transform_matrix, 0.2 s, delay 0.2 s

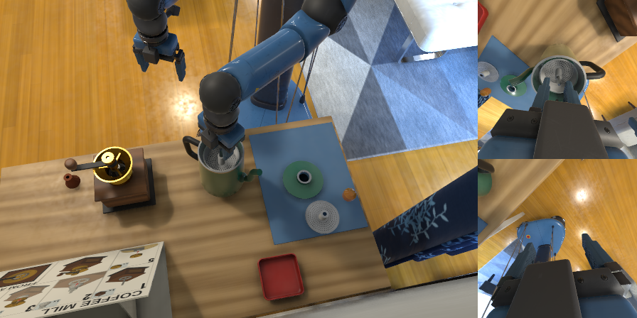R 358 -243 968, 0 0 -100, 0 -100 0, 94. L 543 -22 984, 0 0 -100, -45 -89 0, 30. Base. Camera 897 102 1739, -41 -9 -91, -28 96 2
right matrix: 1.000 -0.004 0.002 0.358 -0.004 -1.000 0.000 -0.243 0.002 0.000 -1.000 0.968; gripper: 0.094
left matrix: 0.892 -0.451 0.003 0.543 -0.451 -0.892 -0.004 -0.022 0.004 0.003 -1.000 0.984; gripper: 0.030
base: 0.000 0.000 0.000

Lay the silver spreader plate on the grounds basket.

right matrix: 1.000 -0.004 0.003 0.358 -0.004 -1.000 -0.001 -0.243 0.003 0.001 -1.000 0.969
left matrix: 0.938 -0.346 0.002 0.551 -0.346 -0.938 -0.001 0.050 0.002 0.000 -1.000 1.017; gripper: 0.046
